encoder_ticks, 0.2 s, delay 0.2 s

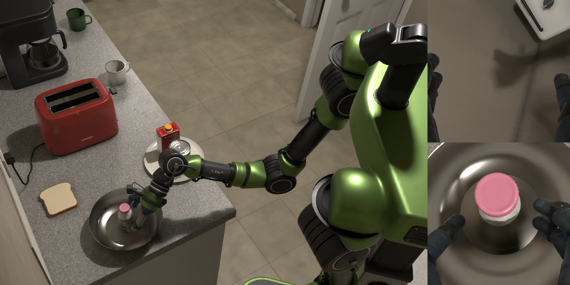R joints -19 13 97 -141 76 -96, 618 33 979, 55 15 -82, 26 -97 0, 78, tips 0 -48 145, 12 47 147, -12 47 146. L joints 33 -23 128 -28 -111 -35, 282 428 910, 33 34 -88, -94 6 -33, 126, tips 0 75 145, 12 -74 147, -12 -74 147. Torso joints 696. Camera 253 737 2216, 11 -65 -75, -97 -24 6
1827,2198,3150,440,2911,952,78,0,-48,145,12,47,147,-12,47,146,2425,1788,3505,1725,788,1651,126,0,75,145,12,-74,147,-12,-74,147,696

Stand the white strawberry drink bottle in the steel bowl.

1822,2173,3299,424,3007,1032,87,0,-52,145,12,52,147,-12,52,146,2425,1788,3504,1725,788,1651,126,0,75,145,12,-74,147,-12,-74,147,696
